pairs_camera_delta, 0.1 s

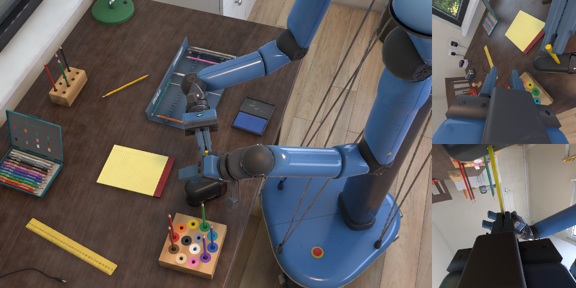R -27 26 1386, 18 89 -42, 98 -16 9, 6. L -70 83 1316, -75 20 63, 66 21 72, 32. Base. Camera 1357, -2 -58 -82

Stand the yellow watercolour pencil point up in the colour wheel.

R: position x=-1 y=-12 z=-18 rotation rx=+0.3 ry=-0.1 rz=+0.0 grip=-6 | L: position x=-4 y=-3 z=+5 rotation rx=+2.8 ry=+1.5 rz=-2.4 | base forward=+0 left=+0 turn_left=+0.0
